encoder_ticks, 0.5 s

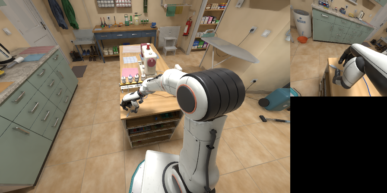R joints -26 17 116 -111 -54 108, 429 358 41, -23 5 -97, 20 98 1, 12, tips 24 43 154, 25 90 156, 8 61 105, -14 57 94, -31 55 84. Torso joints 480. Camera 20 170 686, 67 10 -74, 16 -99 0
1748,2239,3364,789,1430,3277,12,24,43,154,25,90,156,8,61,105,-14,57,94,-31,55,84,480

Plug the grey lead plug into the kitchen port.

1724,2262,3369,813,1460,3262,12,25,43,154,25,90,156,8,62,106,-14,57,94,-31,56,84,480
